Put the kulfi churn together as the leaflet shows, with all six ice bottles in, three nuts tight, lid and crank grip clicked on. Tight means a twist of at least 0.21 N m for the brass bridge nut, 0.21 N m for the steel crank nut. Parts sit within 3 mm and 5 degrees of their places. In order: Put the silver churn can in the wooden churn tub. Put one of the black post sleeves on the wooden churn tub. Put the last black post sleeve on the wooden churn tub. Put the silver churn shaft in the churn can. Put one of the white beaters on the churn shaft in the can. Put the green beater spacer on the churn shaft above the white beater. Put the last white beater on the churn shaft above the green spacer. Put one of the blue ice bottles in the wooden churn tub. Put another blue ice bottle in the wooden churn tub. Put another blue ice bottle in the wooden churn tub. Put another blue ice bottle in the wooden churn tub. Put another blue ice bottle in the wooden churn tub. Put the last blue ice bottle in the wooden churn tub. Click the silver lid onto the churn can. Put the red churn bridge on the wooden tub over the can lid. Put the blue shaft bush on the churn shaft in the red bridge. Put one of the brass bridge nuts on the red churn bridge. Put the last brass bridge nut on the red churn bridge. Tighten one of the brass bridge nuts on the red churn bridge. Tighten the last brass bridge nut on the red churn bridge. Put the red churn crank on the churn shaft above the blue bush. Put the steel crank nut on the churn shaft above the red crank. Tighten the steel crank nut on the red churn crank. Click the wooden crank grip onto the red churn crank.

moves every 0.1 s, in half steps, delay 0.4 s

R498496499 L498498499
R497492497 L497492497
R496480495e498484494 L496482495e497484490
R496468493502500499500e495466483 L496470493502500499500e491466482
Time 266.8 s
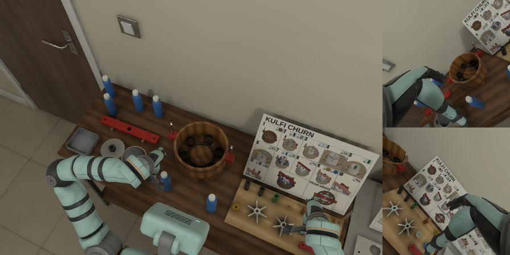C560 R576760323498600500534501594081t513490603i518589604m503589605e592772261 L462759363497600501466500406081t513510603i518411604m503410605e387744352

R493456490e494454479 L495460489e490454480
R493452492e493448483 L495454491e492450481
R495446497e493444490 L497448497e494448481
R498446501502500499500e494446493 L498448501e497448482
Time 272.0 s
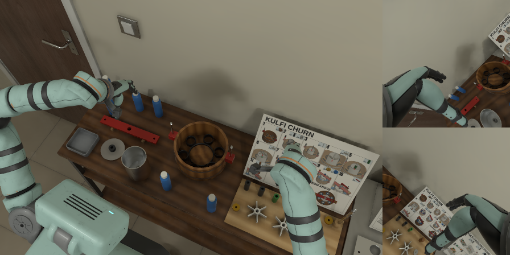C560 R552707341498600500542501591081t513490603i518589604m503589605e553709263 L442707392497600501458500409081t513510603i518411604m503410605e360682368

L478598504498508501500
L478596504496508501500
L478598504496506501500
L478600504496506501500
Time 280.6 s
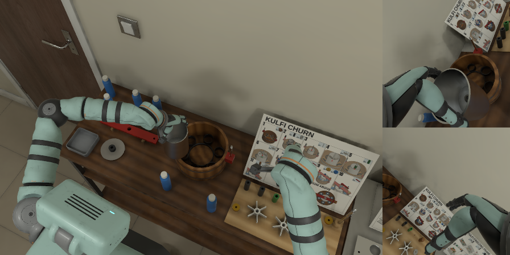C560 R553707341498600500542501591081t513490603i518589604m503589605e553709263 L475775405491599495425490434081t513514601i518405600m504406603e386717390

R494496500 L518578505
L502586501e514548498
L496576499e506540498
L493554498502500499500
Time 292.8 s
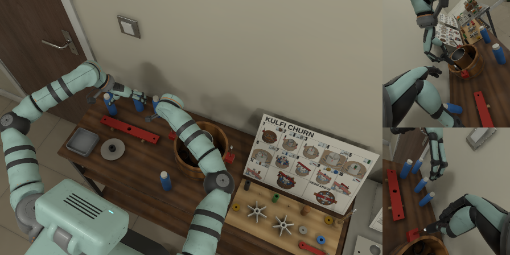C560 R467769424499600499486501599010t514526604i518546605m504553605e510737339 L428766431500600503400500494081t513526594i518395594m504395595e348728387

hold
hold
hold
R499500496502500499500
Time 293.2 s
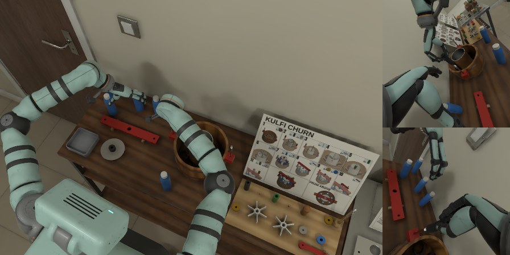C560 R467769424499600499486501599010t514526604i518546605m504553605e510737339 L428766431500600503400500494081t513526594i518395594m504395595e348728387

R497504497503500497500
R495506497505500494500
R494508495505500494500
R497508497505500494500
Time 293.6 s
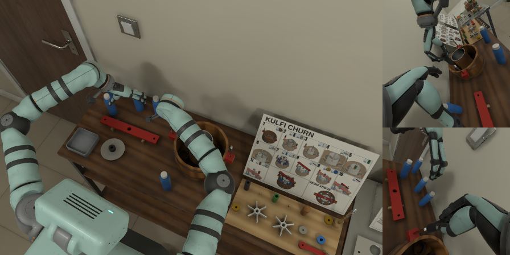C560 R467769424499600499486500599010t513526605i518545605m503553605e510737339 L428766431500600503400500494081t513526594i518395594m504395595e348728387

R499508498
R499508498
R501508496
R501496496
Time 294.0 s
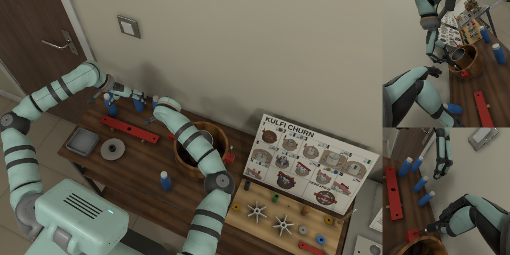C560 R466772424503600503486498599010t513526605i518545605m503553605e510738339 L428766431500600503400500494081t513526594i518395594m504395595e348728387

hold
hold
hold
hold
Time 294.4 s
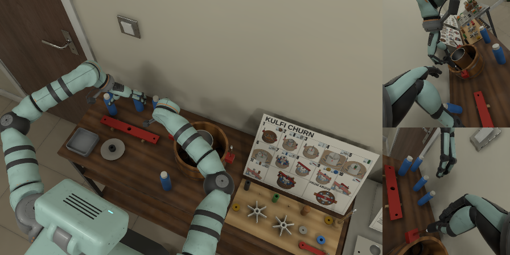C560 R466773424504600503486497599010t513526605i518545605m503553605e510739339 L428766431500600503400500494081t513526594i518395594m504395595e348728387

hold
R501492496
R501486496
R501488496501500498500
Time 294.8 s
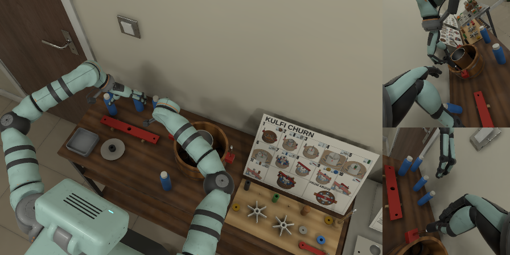C560 R466773424504600503486497599010t513526605i518545605m503553605e510739339 L428766431500600503400500494081t513526594i518395594m504395595e348728387

hold
hold
hold
R501498496498500499500t499511496i500498500m501491496
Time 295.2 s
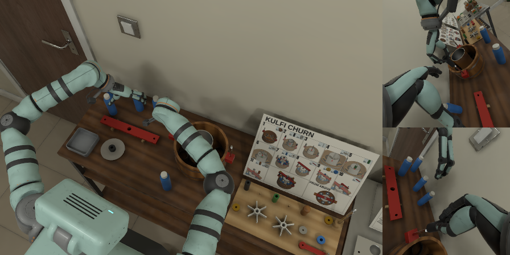C560 R466771424505600503486497599010t513526605i518545605m503553606e510738339 L428766431500600503400500494081t513526594i518395594m504395595e348728387

R501500496494500495500
R501502496496500495500
R501504496
R503504495499500498500
R503504497
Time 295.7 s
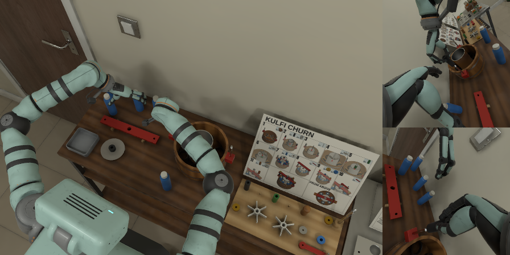C560 R466772424506600502486499599010t513527604i518545605m504553605e509738339 L428766431500600503400500494081t513526594i518395594m504395595e348728387

R501506498
R501508496
R501496498m500493497
hold
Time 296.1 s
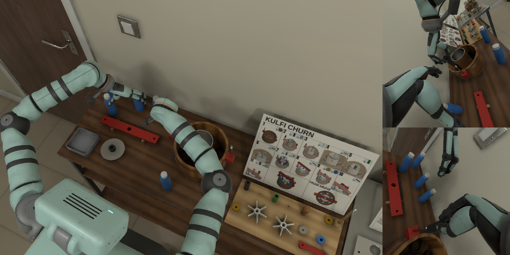C560 R466773424508600501486501599010t513526604i518545605m504553605e508738339 L428766431500600503400500494081t513526594i518395594m504395595e348728387

Rm500491497
hold
hold
hold
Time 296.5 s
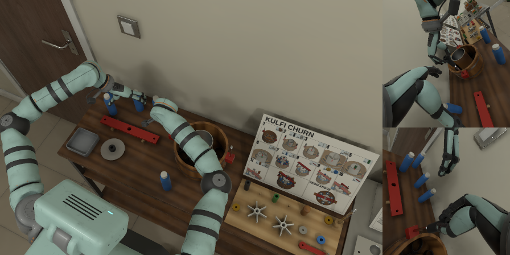C560 R466773424508600501486501599010t513527604i518545605m504553605e508738339 L428766431500600503400500494081t513526594i518395594m504395595e348728387

R500486494
R498480492501502502500
R498484494
hold
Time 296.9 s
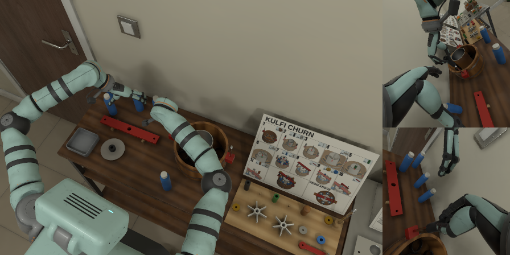C560 R466773424508600501486501599010t513527604i518545605m503553606e508738339 L428766431500600503400500494081t513526594i518395594m504395595e348728387

hold
hold
R501500496502500499500
R499504496503500497500
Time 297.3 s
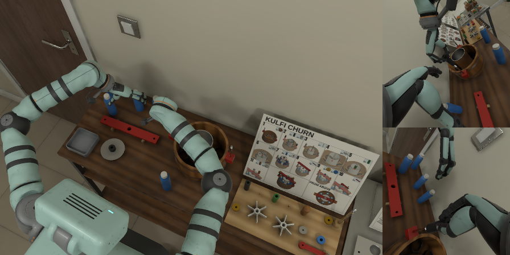C560 R466771424508600501487500599010t513527604i518545605m503553606e508737339 L428766431500600503400500494081t513526594i518395594m504395595e348728387

R499508498503500497500
R501508498
R501508498502500499500
R501508498
R499506496
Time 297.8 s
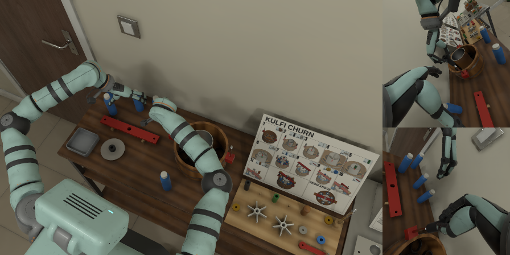C560 R465772424509600502487499599010t513527604i518545605m503553606e508737339 L428766431500600503400500494081t513526594i518395594m504395595e348728387

R499502496
hold
hold
R501510498
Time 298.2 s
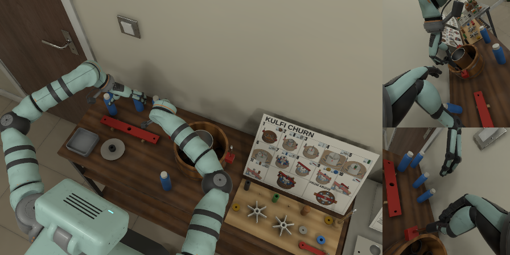C560 R465774424509600503487498599010t513527604i518545605m503553606e508739339 L428766431500600503400500494081t513526594i518395594m504395595e348728387

R501524498
R501536496
R500542494
R503546495
R503544497
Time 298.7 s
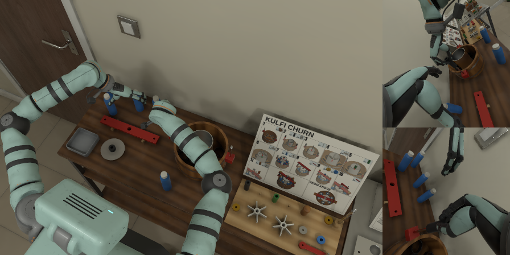C560 R465776424509600503487498599009t513527604i518545605m503553606e508740339 L428766431500600503400500494081t513526594i518395594m504395595e348728387

R503540495
R500534494
R500526494
R503516495
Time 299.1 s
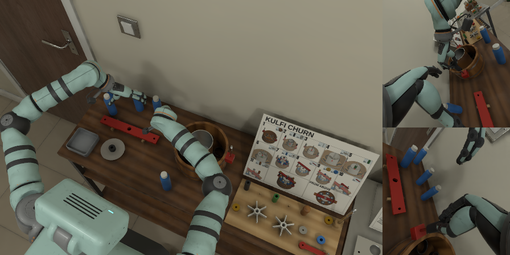C560 R465786424509600503487498599009t513527604i518545605m503553606e508745339 L428766431500600503400500494081t513526594i518395594m504395595e348728387

R503508495
Rt499509497m500492496
hold
hold
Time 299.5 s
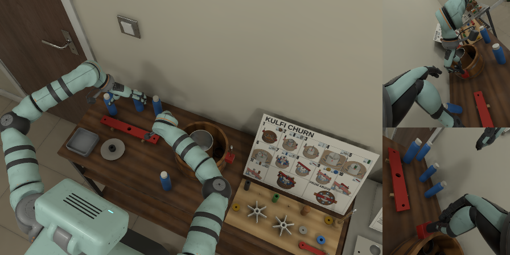C560 R465794424509600503487498599009t513527604i518545605m503553606e508750338 L428766431500600503400500494081t513526594i518395594m504395595e348728387

Rt499504499m501495498
Rt500499500i500501500m501500500
R503496497m500501500
Rt500498500i500502500m500501500
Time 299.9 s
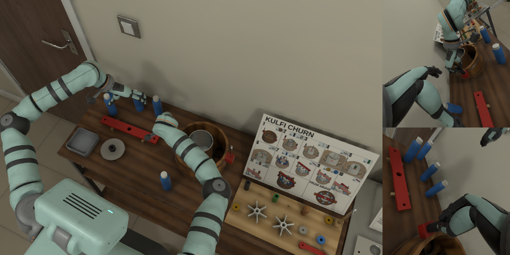C560 R465795424509600503487498599008t513529603i518544605m503554605e508751338 L428766431500600503400500494081t513526594i518395594m504395595e348728387

Rt500498500i500503500m500502500
Rt499497500i500504500m500502500
Rt499490501i500515500m500507500
Rt499485501i500522500m500512500
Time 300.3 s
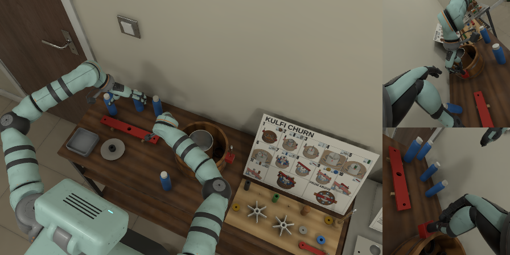C560 R465795424509600503487498599011t514527604i518545605m503555606e508751338 L428766431500600503400500494081t513526594i518395594m504395595e348728387

Rt499486500
Rt500492500i500510500
hold
hold
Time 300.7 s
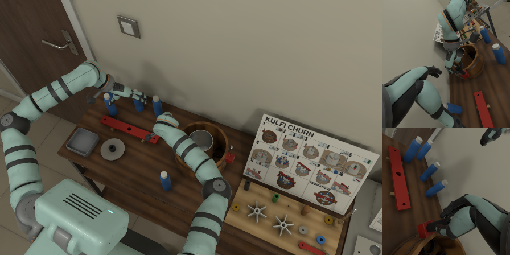C560 R466795424509600503487498599024t513521604i518554605m503560606e508751338 L428766431500600503400500494081t513526594i518395594m504395595e348728387

R501496496
hold
hold
hold
R501480496
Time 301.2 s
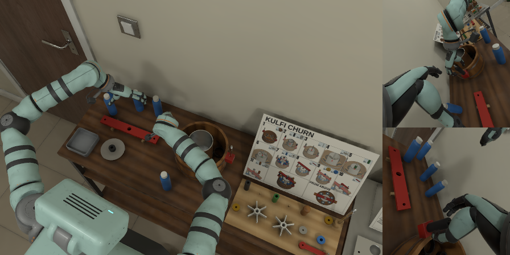C560 R466795424509600503487498599046t513510604i518569605m503569606e508751338 L428766431500600503400500494081t513526594i518395594m504395595e348728387

R499454496
R508436491
R525426480500504500500
R548438465501510502500e551468481
R569464451499514504500e570480467
R583486442499516504500
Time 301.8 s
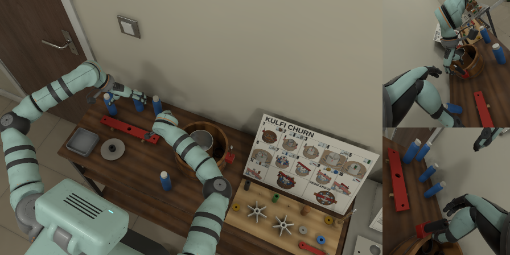C560 R465791423509600503487498599046t513510604i518569605m503569606e509748338 L428766431500600503400500494081t513526594i518395594m504395595e348728387

R587494443499516502500
R589498442497516503500
R591500440497516503500
R591502440499514502500
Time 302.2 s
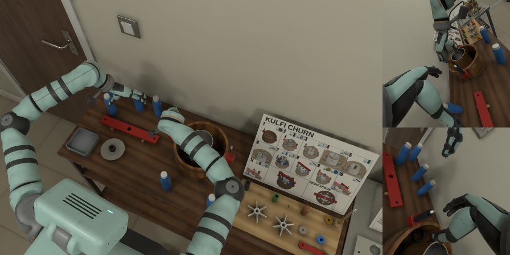C560 R475779417508600503493497600046t513510604i518569605m503569606e520742334 L428766431500600503400500494081t513526594i518395594m504395595e348728387

R591506440499514502500
R593506439499514502500
R595502439499514502500
R595502439497514503500
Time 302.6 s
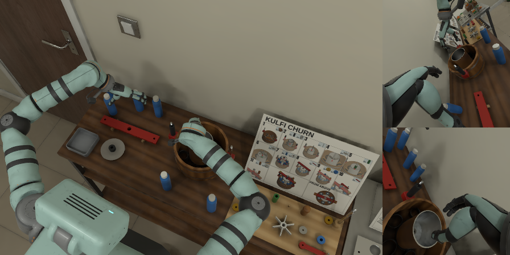C560 R494779404506600502505498600046t513510604i518569605m503569606e537742321 L428766431500600503400500494081t513526594i518395594m504395595e348728387

R592502437497514505500
R587512441499516504500
R582530447499518502500
R570554454499518502500
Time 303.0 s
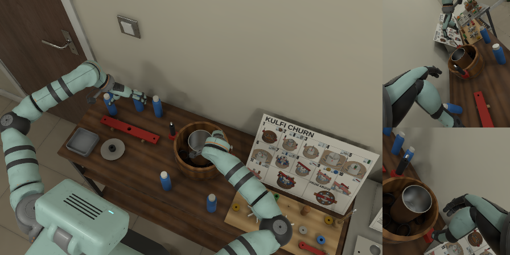C560 R515780392505600502515497599046t513510604i518569605m503569606e549742305 L428766431500600503400500494081t513526594i518395594m504395595e348728387

R554578463499518502500
R533590471499516502500
R515592481501514502500
R505578490501512502500
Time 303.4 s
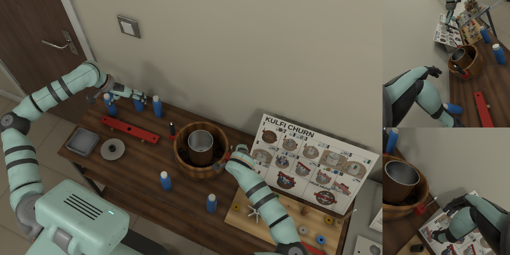C560 R534784379502600501527499596046t513510604i518569605m503569606e557741287 L428766431500600503400500494081t513526594i518395594m504395595e348728387

R499558498501508502500
R498534501500506500500
R498512499
hold
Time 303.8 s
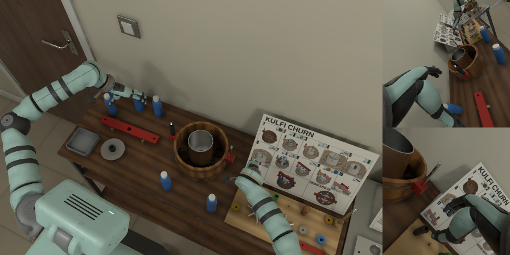C560 R542803373499600500539500592046t513510604i518569605m503569606e557750281 L429766431500600503400500494081t513526594i518395594m504395595e348728387

hold
hold
hold
hold
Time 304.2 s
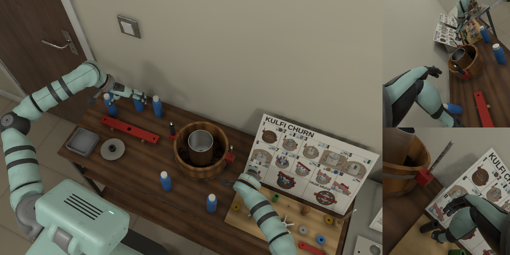C560 R543812373498600500543501590046t513510604i518569605m503569606e556755282 L429766431500600503400500494081t513526594i518395594m504395595e348728387

R498496501
hold
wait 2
R499520498t500505500i500495500m500495499
R499540498i500497500m500498499
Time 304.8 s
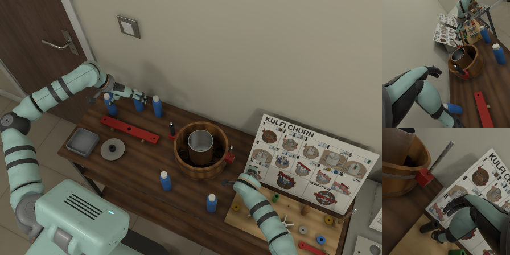C560 R542812373499600500543500590046t513510604i518569605m503569606e556755282 L429766431500600503400500494081t513526594i518395594m504395595e348728387

R500540500t500502500m500498500e494518508
R500530500t500502500i500499500m500499500
R500516500t500505500i500496500m500498500
Rt500501500i500499500m500499500
Rt500504500i500497500m500498500
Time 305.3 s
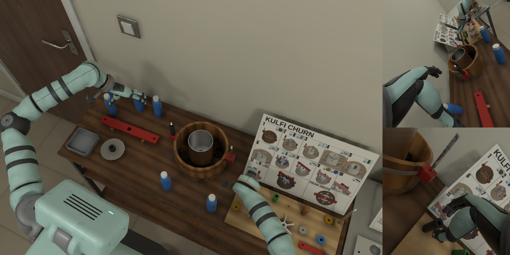C560 R542817373499600500543501590040t513513604i518566605m503566605e556758282 L428766431500600503400500494081t513526594i518395594m504395595e348728387

Rt500498500i500501500m500499500
Rt500502500i500498500m500498500
Rt500504500i500495500m500495500
Ri500495500
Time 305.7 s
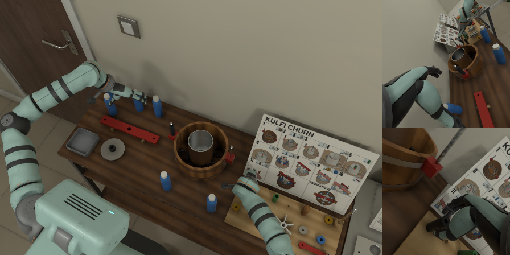C560 R543822374499600500543501590035t513516604i518563605m503564605e555759283 L428766431500600503400500494081t513526594i518395594m504395595e348728387

Rt500504500i500495500m500495500
Rt500504500i500495500m500495500
Rt499504500i500495500m500495500
Rt499504500i500495500m500495500
Rt500504500i500495500m500495500
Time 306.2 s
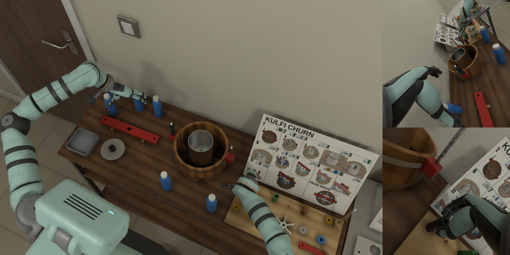C560 R543822374499600500543500590026t513520605i518559605m503559605e555759283 L429766431500600503400500494081t513526594i518395594m504395595e348728387

Rt500499500i500495500m500499500
Rt500503499i500499499
Rt500508498i499498499m500499499
Rt501512497i499496498m500497499
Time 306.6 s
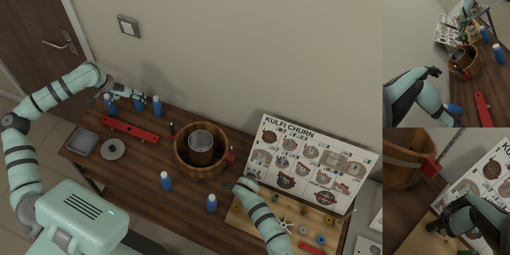C560 R543821374499600500543500590017t513523605i518553605m503554605e555759283 L428766431500600503400500494081t513526594i518395594m504395595e348728387

Rt501509498i499496499
R499494496t501507498i500495499
R498480499
R498464499
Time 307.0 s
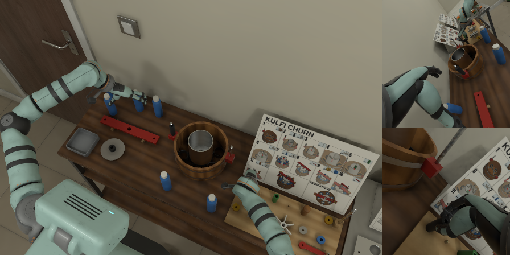C560 R543821374499600500543500590016t513524604i518552605m503554605e555759283 L428766431500600503400500494081t513526594i518395594m504395595e348728387

R499444498500498500500
R501426498500496500500
R500412500500494500500
R499404504500492500500
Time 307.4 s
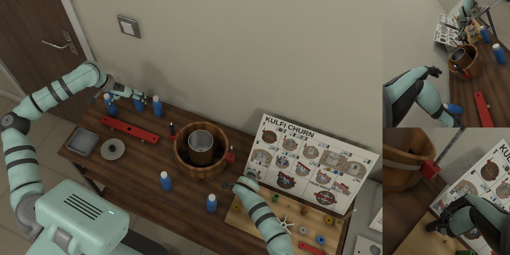C560 R542819374499600500543500590015t513525604i518552605m503554605e555758283 L429766431500600503400500494081t513526594i518395594m504395595e348728387

R494402508500492500500t500509498i499495498m501496498
R486404515500492500500t500510498i499494498
R476410526498492501500
R469418536499492502500t500510497m500496499
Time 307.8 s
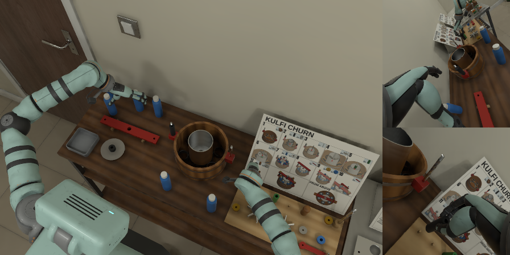C560 R543802374499600501540500592015t513525604i518552605m503554605e557750281 L429766431500600503400500494081t513526594i518395594m504395595e348728387

R464428548500492500500t500507498i500496499m500497499
R460440556502492499500
R455450559502492499500
R454458555500492500500
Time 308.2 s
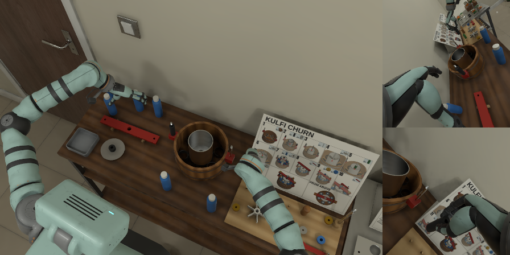C560 R539783379499600500534501594015t513525605i517551605m504554605e557741285 L429766431500600503400500494081t513526594i518395594m504395595e348728387

R463474544500494500500
R476492530502496499500t501509498m500496499
R487498514t500508498
Rt500507498
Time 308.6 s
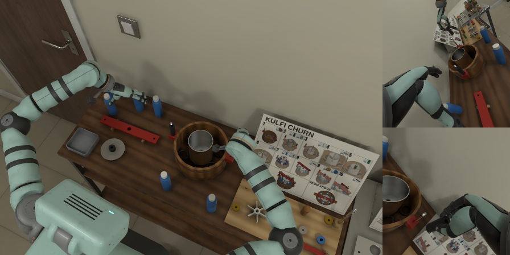C560 R530771391498600500528501596015t512525604i518551605m504554605e553737298 L429766431500600503400500494081t513526594i518395594m504395595e348728387

hold
hold
hold
hold
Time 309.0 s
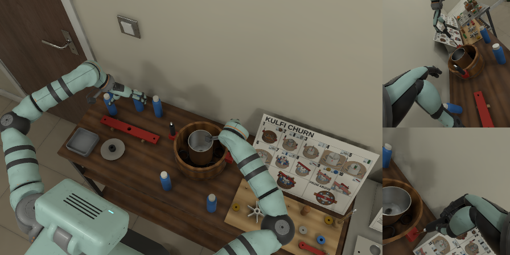C560 R525769398499600500525501597015t513525604i518552605m503554606e548736307 L428766431500600503400500494081t513526594i518395594m504395595e348728387

R499500498
R499504496501500498500
R498508494503500497500
R498508494
R499508496501500498500
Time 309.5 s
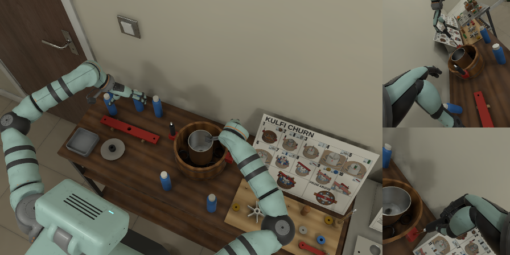C560 R525769397499600500525500597015t512525604i518551605m503554606e548736307 L428766431500600503400500494081t513526594i518395594m504395595e348728387

R499508496501500498500
R499508496
R501506498
R501506498
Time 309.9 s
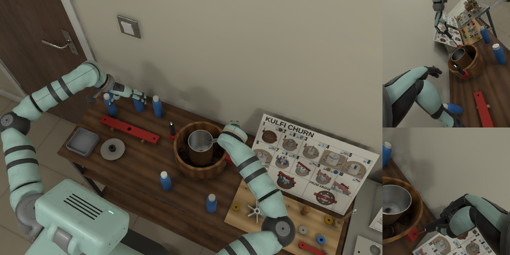C560 R525771397500600501525499597015t512525604i518551605m503554606e549737306 L428766431500600503400500494081t513526594i518395594m504395595e348728387

R499504498
hold
hold
R501500496
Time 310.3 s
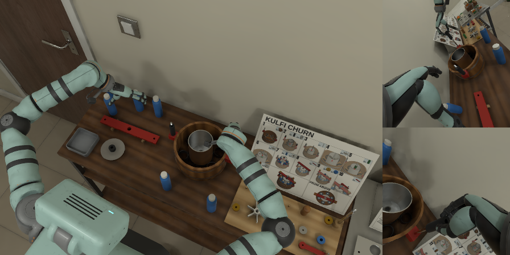C560 R525774397501600502525498597015t512525604i518551605m503554606e549739306 L428766431500600503400500494081t513526594i518395594m504395595e348728387

R501510496
R501524498
R499536498
R499542496
